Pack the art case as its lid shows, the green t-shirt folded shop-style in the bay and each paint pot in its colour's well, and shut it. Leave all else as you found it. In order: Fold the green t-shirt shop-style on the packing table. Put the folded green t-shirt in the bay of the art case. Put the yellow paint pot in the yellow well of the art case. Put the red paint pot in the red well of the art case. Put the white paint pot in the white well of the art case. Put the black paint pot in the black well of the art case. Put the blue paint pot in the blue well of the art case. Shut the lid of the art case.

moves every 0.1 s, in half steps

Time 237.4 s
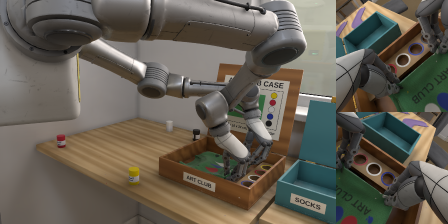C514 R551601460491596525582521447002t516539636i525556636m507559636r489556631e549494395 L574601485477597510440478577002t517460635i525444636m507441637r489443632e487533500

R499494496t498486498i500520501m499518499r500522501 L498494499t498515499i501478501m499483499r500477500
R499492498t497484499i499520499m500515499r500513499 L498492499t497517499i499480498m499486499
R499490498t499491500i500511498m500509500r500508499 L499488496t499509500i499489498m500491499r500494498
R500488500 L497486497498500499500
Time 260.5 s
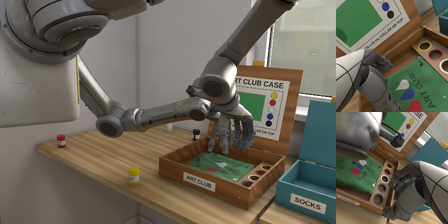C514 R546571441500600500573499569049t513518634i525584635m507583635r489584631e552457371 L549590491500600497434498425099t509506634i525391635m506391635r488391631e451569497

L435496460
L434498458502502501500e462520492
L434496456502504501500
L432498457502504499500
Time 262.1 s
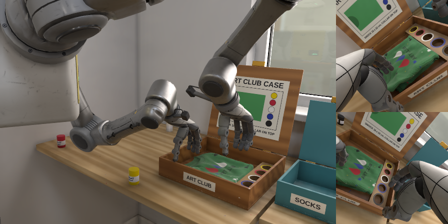C514 R546571441500600500573499568049t513518634i525584635m507583635r489584631e552457371 L518589470501600500432501427079t511497634i525401636m506401635r488402631e431580490

L468502474t500484500i500509500m500505500r500504500
L470512475t500499500i500501500m500502500
L471522479t500498500i500503500m500505500
L482516486t500492499i500505500m500504500
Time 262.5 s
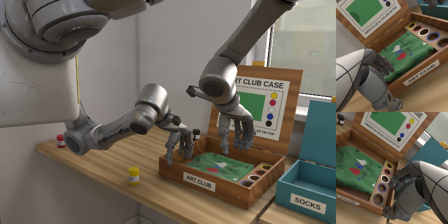C514 R546571441500600500573500568049t513518634i525584635m507583635r489584631e552457371 L512592465501600500433501426069t512491634i525405636m506405635r488405631e426581487

L493506496t500501500i500501500m500501500
hold
Lt499506500
L500500500
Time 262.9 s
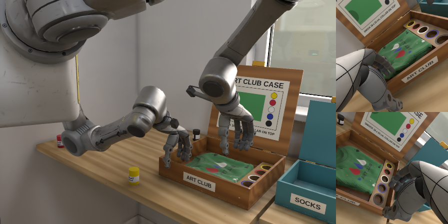C514 R546571441500600500573500568049t513518634i525584635m507583635r489584631e552457371 L511593465501600500433501426068t512491634i525407636m506406635r488405631e425582486

L498510501
L498520499
L498526499
L498528501
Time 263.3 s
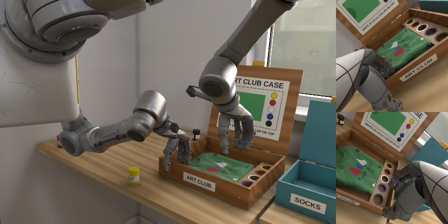C514 R546571441500600500573499568049t513518634i525584635m507583635r489584631e552457371 L511597464501600500433501426069t512492634i525406636m506406635r488405631e423582486

L498526501
L498526501
L498526499e493500506
L499524498e495498505
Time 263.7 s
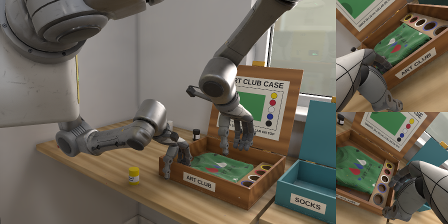C514 R546571441500600500573499568049t513518634i525584635m507583635r489584631e552457371 L511603464501600500433501426069t512492634i525406636m506406635r488405631e421583487

L500524500e495500504
L500524500e492500502
L501520504e497500503
L507512509e502498506
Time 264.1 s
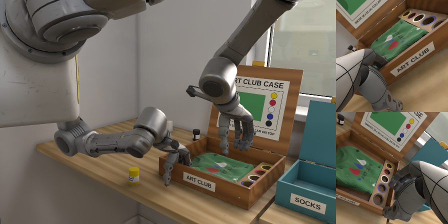C514 R546571441500600500573499568049t513518634i525584635m507583635r489584631e552457371 L512608465501600500433500426069t512492634i525406636m506406635r488405631e419583487

L511504516e508496508
L514500519e511494511
L516498520
L516498520
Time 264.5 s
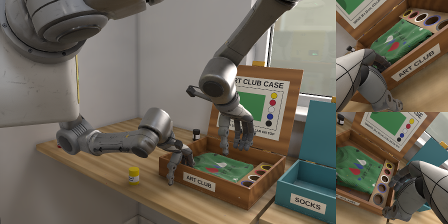C514 R546571441500600500573499568049t513518634i525584635m507583635r489584631e552457371 L515609469501600500433500426069t512492634i525406636m506406635r488405631e421582490

L516496520
L513496517
L507498510
hold
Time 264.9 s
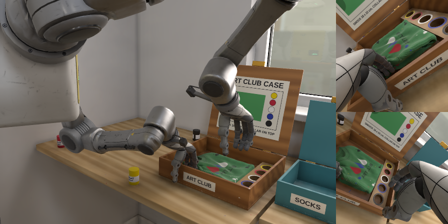C514 R546571441500600500573500568049t513518634i525584635m507583635r489584631e552457371 L518609472501600500433500426069t512492634i525406636m506406635r488406631e422581491

hold
hold
L485498483
L472496468
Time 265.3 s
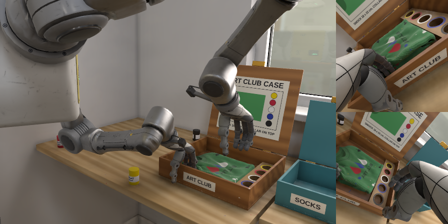C514 R546571441500600500573500568049t513518634i525584635m507583635r489584631e552457371 L516609470501600500433501426069t512492634i525406636m506406635r488406631e422581491

L475486470
L484474480e507500494
L491462490e516498500
L495452497e522498498
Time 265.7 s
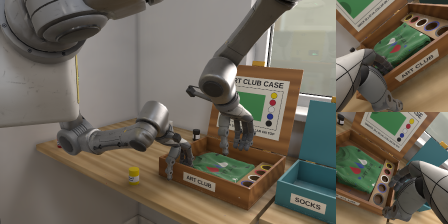C514 R546571441500600500573500568049t513518634i525584635m507583635r489584631e552457371 L513602467501600500433501426069t512492634i525406636m506406635r488406631e421582488

L496448499e526496497
L496450499e527494499
L496454501
L497460503502502499500
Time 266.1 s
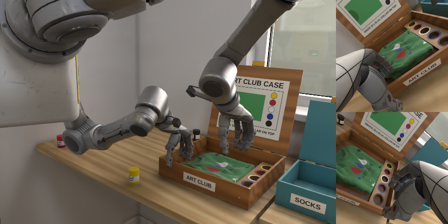C514 R546571441500600500573499568049t513518634i525584635m507583635r489584631e552457371 L513592467501600500433501426069t512492634i525406636m506406635r488406631e426581488

L495470505504508499500
L492476508506514500500
L489478511506516500500
L487480514506516498500
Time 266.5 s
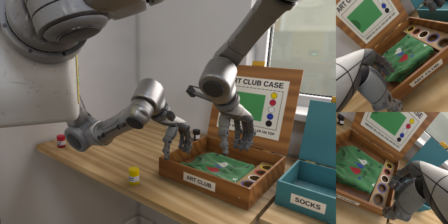C514 R546571441500600500573500568049t513518634i525584635m507583635r489584631e552457371 L511587469502600504426504433069t512492634i525406636m506406635r488406631e427580492

L486482516505518496500
L483484519506518498500
L479488522506516498500
L479492522506516498500e473484545
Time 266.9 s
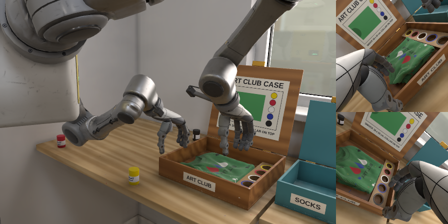C514 R546571441500600500573500568049t513518634i525584635m507583635r489584631e552457371 L508584473504600508418508443069t512492634i525406636m506406635r488406631e422578500

L485496514
hold
L498500499500500500500
hold
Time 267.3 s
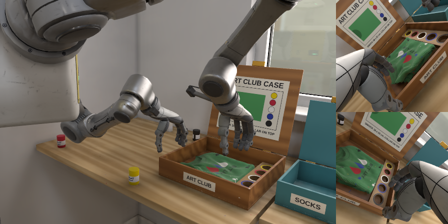C514 R546571441500600500573500568049t513518634i525584635m507583635r489584631e552457371 L507584474505599509416509446069t512492634i525406636m506406635r488406631e420576504

L502498501t500502500i500498500m500498500r500498500
L518498514498496501500t499506500i500494500m500494500r500494500
L537500527496492501500t499509500i500491500m500491500r500491500
L547500535496492501500t498511500i500489500m500489500r500490500
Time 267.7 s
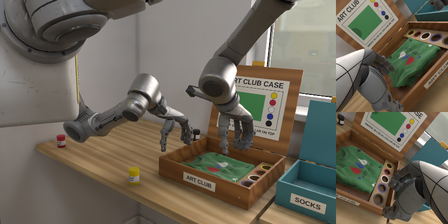C514 R546571441500600500573499568049t513518634i525584635m507583635r489584631e552457371 L512584479504600507418507443083t510499634i525399636m506399635r488398631e422576504

L547500535496492501500t498510500i500491500m500490500r500491500
L543500534496492501500m500494500e532488512
L541500534498492501500e532486512
L541500534498492501500e531488508
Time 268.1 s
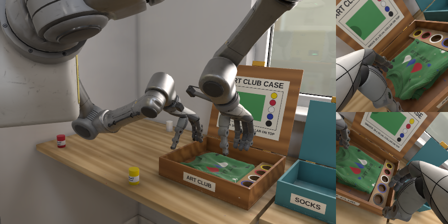C514 R546571441500600500573499568049t513518634i525584635m507583635r489584631e552457371 L522585487501600505422504438099t509507634i525392636m506392635r488391631e429574506

L542502530496492501500e530490504
L540502530496490501500e530490504
L538502533496490499500
L538506531496492499500
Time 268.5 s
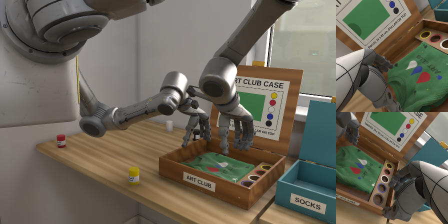C514 R546571441500600500573499568049t513518634i525584635m507583635r489584631e552457371 L531586494500600501426500432099t509507634i525392636m506392635r488391631e435571506

L536508532498492501500
L534508532498492501500
L535508530496492501500
L535508530496492501500
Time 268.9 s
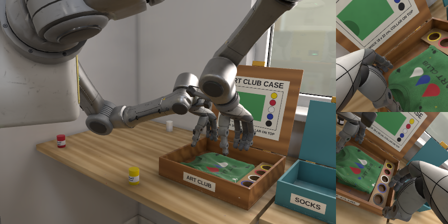C514 R546571441500600500573499568049t513518634i525584635m507583635r489584631e552457371 L539588501498600498430497428099t509507634i525392636m506392635r488391631e441569507

L536510532498492501500
L537516535500494500500e525482508
L537524535500496500500e522482511
L529530531499496498500
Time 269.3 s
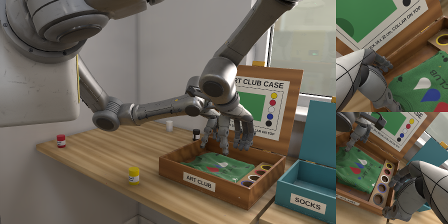C514 R546571441500600500573499568049t513518634i525584635m507583635r489584631e552457371 L548593508497600496434495425099t509507634i525392636m506391635r488391631e446566508

L520534521499496498500
L509540510
L501546502
L498552499
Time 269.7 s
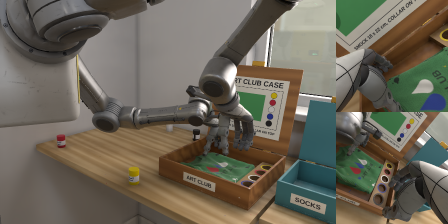C514 R546571441500600500573499568049t513518634i525584635m507583635r489584631e552457371 L550603511497600496435495424099t509507634i525392636m506391635r488391631e446567507

L499550498
L499530498500500500500
L498508499
hold
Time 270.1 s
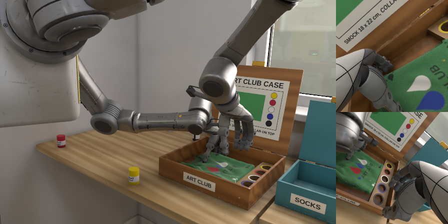C514 R546571441500600500573500568049t513518634i525584635m507583635r489584631e552457371 L550608510497600496435495424099t509507634i525392636m506391635r488391631e445568505

hold
Li501499499m500508500r500508500
Li501508502m500517500r500516502
Li503517503m501514501r500516501
Li502517502m501512501r500515501
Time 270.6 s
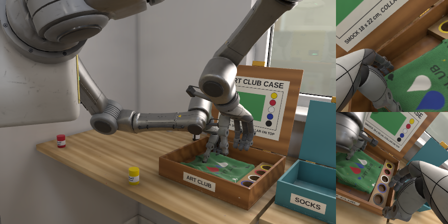C514 R546571441500600500573500568049t513518634i525584635m507583635r489584631e552457371 L550608511497600496435495424088t509507634i526399638m507406636r488405632e445568505

Li500517501m500511501r500514500
Li498517500m500512501r500513500
Li498516499m500512500r500512499
Lm500512499r500512499
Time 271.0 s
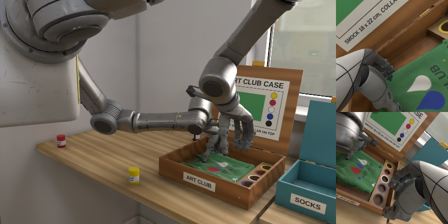C514 R546571441500600500573500568049t513518634i525584635m507583635r489584631e552457371 L550608511497600496435495424070t509507634i526422638m507419637r488421632e445568505

Li500506498m499511498r500510499
Li500505498
hold
hold
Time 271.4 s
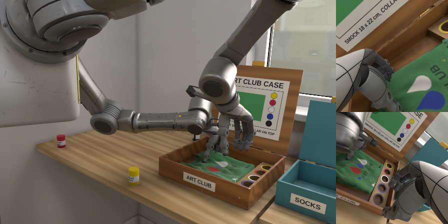C514 R546571441500600500573500568049t513518634i525584635m507583635r489584631e552457371 L550608511497600496435495424061t509507634i525430636m506430635r488431631e445568505

hold
Lt502485500i500477500m500479500r500479501
Lt502488500i500473500m500479501r501477501
L500496500t501494499i499474499m500475500r500473500
L500492500t499506499i499484499m500482499r500480499
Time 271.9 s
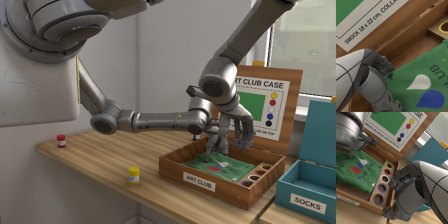C514 R546571441500600500573500568049t513518634i525584635m507583635r489584631e552457371 L550608511497600496435495424073t511495634i525404636m506408636r489408632e445568505

L498486499t498510500i500488500m500484500r500484499
L498478499t499509500i500491500m500489500r500489499
L498468499i500496500
L498458499r500498500e510488512
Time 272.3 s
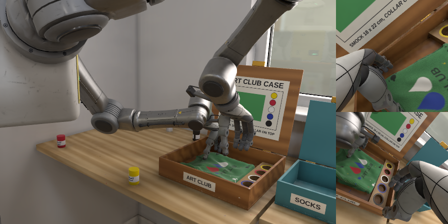C514 R546571441500600500573500568049t513518634i525584635m507583635r489584631e552457371 L550604511497600496435495424098t509506634i525391635m506392636r489391631e446567506

L493450496e510488514
L487446491500502500500e507490510
L478448489504512499500
L470452488508522498500
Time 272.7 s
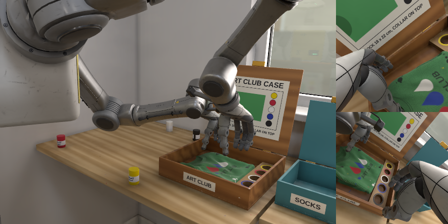C514 R546571441500600500573500568049t513518634i525584635m507583635r489584631e552456371 L547593509498600497432497427099t509507634i525392636m506391636r489391631e445566509

L463460485507528496500
L460466484507528496500
L460474484507528496500
L456480483507528496500
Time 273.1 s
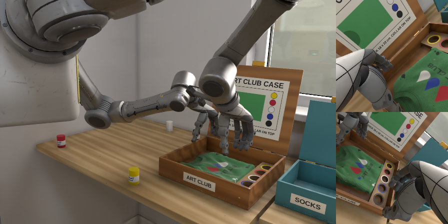C514 R546571441500600500573500568049t513518634i525584635m507583635r489584631e552457371 L539585506502600504418504443099t509507634i525392636m506391636r489391631e436566514

L451482482505528496500
L449484481505528495500e446494532
L449488481505528495500
L447490480505530495500
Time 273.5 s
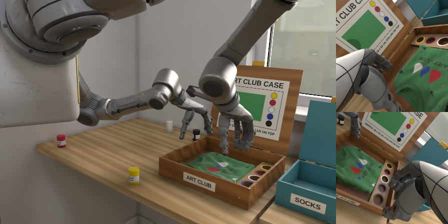C514 R546571441500600500573500568049t513518634i525584635m507583635r489584631e552457371 L529582502507599508408510462099t509507634i525392636m506391636r489391631e424565521

L444490478505530495500
L442492479505528495500
L438494478505528495500
L435496476505528495500
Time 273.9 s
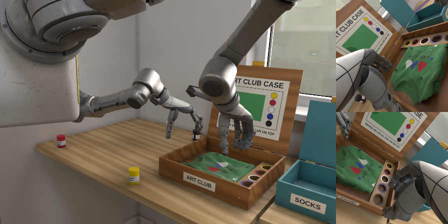C514 R546571441500600500573500568049t513518634i525584635m507583635r489584631e552457371 L516580497514599510403515483099t509507634i525392636m506391636r489391631e408563525

L433498477505528495500e422472524
L438498480505526495500
L461500488501516498500
L486500494500506500500
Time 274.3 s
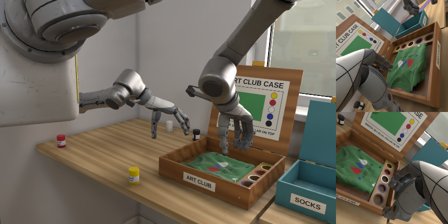C514 R546571441500600500573500568049t513518634i525584635m507583635r489584631e552457371 L504580493520598511402520501099t509507634i525392636m506391636r489391631e393558529

hold
hold
hold
hold
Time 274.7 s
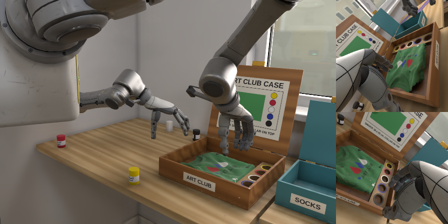C514 R546571441500600500573500568049t513518634i525584635m507583635r489584631e552457371 L505580492519598510402519502099t509507634i525392636m506391636r489391631e393558529

L498498501
L496500501 B501499500
L492500502 B502497499
L491498505 B502495499
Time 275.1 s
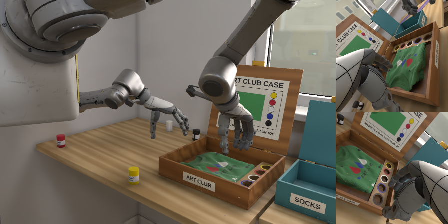C514 R546571441500600500573500568049t513518634i525584635m507583635r489584631e553457371 L504580493519598510402519502099t509507634i525392636m506391636r489391631e393557529

L489498505 B503494499
L483498507 B504493499
L480498512 B504492498
L479498514500498500500 B505491498
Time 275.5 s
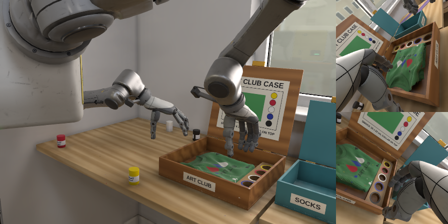C514 R549571438500600500573500568049t513518634i525584635m507583635r489584631e555457368 L504580493519598510402519502099t509507634i525392636m506391636r489391631e391555528

L477498515 B506490498
L475498515 B506488498
L476498517 B506487497
L471498516 B507487497
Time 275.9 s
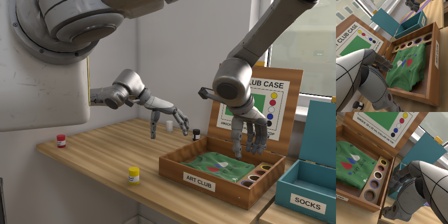C514 R554571434500600500574500568049t513518634i525584635m507583635r489584631e559457364 L504580493519598510402519502099t509507634i525392636m506391636r489391631e390551526

L469498517500498500500 B508487497
L469500521 B508486498
L469500521 B508486498
L468498519 B508485497
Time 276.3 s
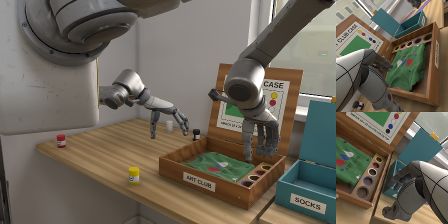C514 R560571429500600500574500567049t513518634i525584635m507583635r489584631e565457359 L504580493519598510402519502099t509507634i525392636m506391636r489391631e387545524

L468498519500498500500 B508485497
L470498521 B507486497
L470498521502498499500 B507486497
L470498521 B507486497
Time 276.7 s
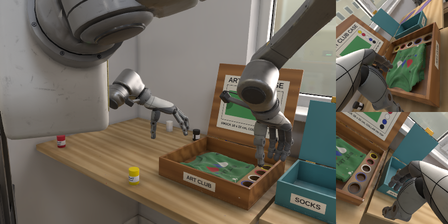C514 R566571423500600500575500566049t513518634i525584635m507583635r489584631e570457353 L504580493519598510402519502099t509507634i525392636m506391636r489391631e385539520

L472498518 B507487498
L475500515 B507488498
L475500515500498500500 B506489498
L477498515 B506490498
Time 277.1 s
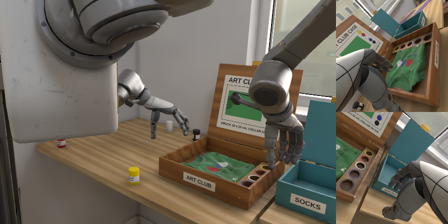C514 R571571418500600500575500566049t513518634i525584635m507583635r489584631e575457348 L504580493519598510402519502099t509507634i525392636m506391636r489391631e384533516

L478498512 B505491498
L482498509 B504492498
L485498506 B503493498
L487498506 B503494499
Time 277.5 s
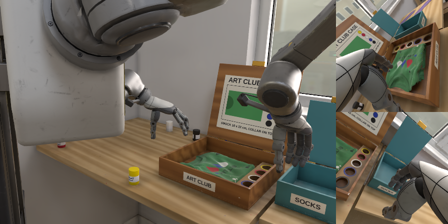C514 R574571415500600500576500565049t513518634i525584635m507583635r489584631e577457345 L504580492520598510402519502099t509507634i525392636m506391636r489391631e383528513

L491500505 B502496499
L494500502 B502498500
L496498501
hold
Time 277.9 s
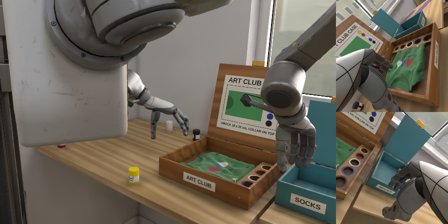C514 R575571414500600500576500565049t513518634i525584635m507583635r489584631e579457344 L504580493519598510402519502099t509507634i525392636m506391636r489391631e383527512

hold
hold
hold
hold
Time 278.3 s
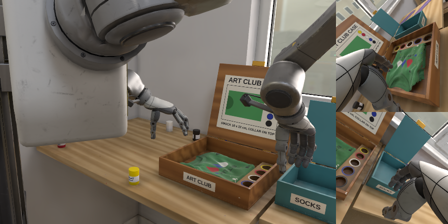C514 R575571414500600500576500565049t513518634i525584635m507583635r489584631e579457344 L504580493519598510402519502099t509507634i525392636m506391636r489391631e383527512

hold
L484498488502508499500t500499500i500501500m500501500r500501500
L468500476501516498500t501495500i500505500m500504500r500504500e481458505
L464502468501518498500t501492500i500508500m500508500r500508500e480446510
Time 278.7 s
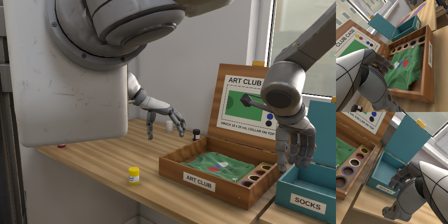C514 R575571414500600500576500565049t513518634i525584635m507583635r489584631e579457344 L500581490521597509403520510093t510503634i525395636m506394636r489393631e381523512

L466504468501518498500t502490500i500510500m500510500r500510500e486452508
L467504472501518498500t502490500i500510500m500511500r500511500e484462502
L467506472500518500500t502490500i500510500m500511500r500511500e482470497
L467506472500520500500t502489500i500510500m500511500r500511500e484474494
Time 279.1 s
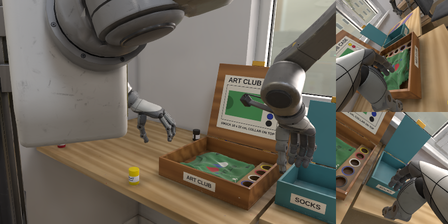C514 R575571414500600500576500565049t513518634i525584635m507583635r489584631e579457344 L493582483523597507405521523067t512491634i525408636m506408636r489407631e376514512

L467508472501518498500t500497500i500501500m500501500r500505500e484476494
L467510472501518498500t501484499i500508499m500504499r500505500e486478496
L467510470502518499500t500499500i500502500m500503500r500502500
L469512471500516500500i500501500m500501500r500502500
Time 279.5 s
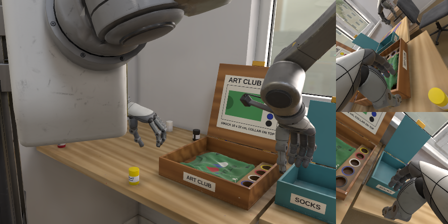C514 R575571414500600500576500565049t513518634i525584635m507583635r489584631e579457344 L486584477526597505409522536052t513482634i525414635m506413635r489413631e372510510

L472514473499514498500t499504500i500500501m500502500
L470518473498512499500i500501500
L470520473498512501500
L470522473500512500500
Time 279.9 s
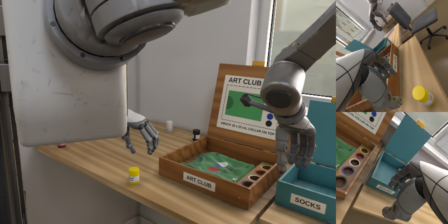C514 R575571414500600500576500565049t513518634i525584635m507583635r489584631e579457344 L479588471527596502413523544054t513484634i525415636m506414635r489413631e369508508

L468524476500512500500
L468526474499512498500
L470524475498510499500
L481514484498506501500
